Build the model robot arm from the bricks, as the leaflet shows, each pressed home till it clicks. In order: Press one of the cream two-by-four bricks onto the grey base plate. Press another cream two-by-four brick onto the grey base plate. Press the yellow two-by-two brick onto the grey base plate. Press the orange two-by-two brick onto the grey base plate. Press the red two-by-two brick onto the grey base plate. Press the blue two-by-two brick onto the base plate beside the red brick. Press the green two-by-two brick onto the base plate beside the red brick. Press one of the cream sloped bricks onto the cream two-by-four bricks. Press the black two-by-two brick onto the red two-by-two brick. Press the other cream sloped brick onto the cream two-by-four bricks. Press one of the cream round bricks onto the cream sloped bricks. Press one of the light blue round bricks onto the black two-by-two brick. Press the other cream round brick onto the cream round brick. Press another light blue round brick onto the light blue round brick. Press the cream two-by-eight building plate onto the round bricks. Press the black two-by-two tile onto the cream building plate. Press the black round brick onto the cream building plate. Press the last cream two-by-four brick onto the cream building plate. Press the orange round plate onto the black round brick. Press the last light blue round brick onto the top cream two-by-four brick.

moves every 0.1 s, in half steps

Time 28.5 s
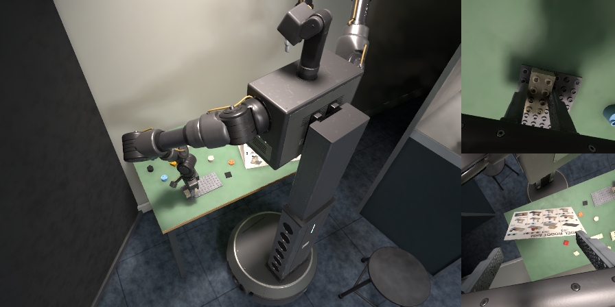C549 R572665529508598480406500465110e629604567 L455817457500600499451501587030e420703429

L501520501
L501524499
L503526500
hold
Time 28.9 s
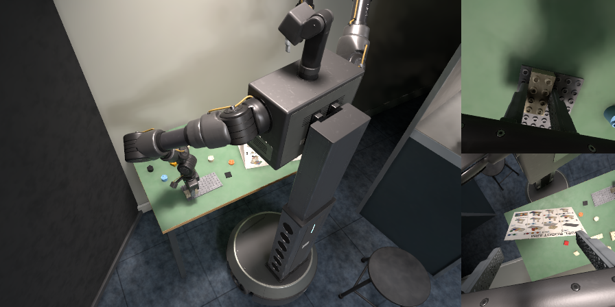C549 R573665528507598480406500465110e629604567 L455818457499600500451500587030e421704429

hold
hold
L501510499
L501502499501498499517
L501500499
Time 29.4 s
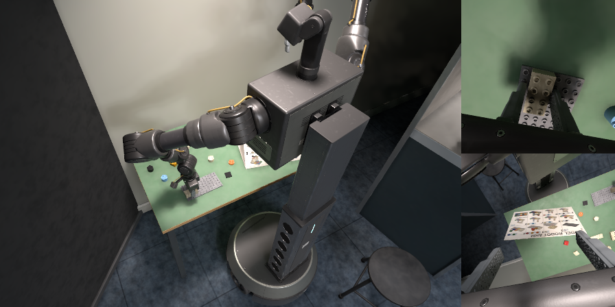C549 R572665529508598480406500465110e629604567 L455819457500600500450500587043e421704428

hold
hold
hold
L500498500
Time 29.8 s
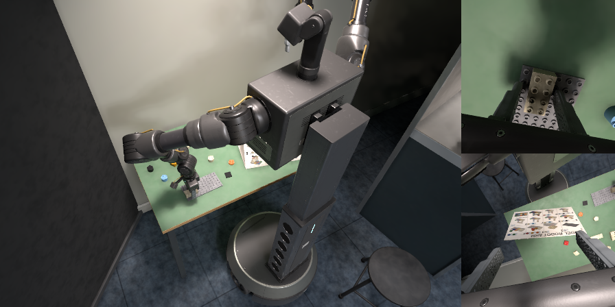C549 R572665529507598480406500465110e629604567 L456818457500600500450500587047e421704428

hold
hold
hold
L500486500
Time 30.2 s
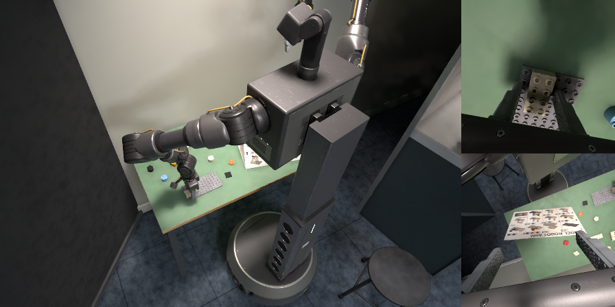C549 R572665529508598480406500465110e629604567 L455818457500600500450500587047e421704428

L497472500500500500539e492478503
L491454495500496500500
L482446484500488500500
L461458468500478500500
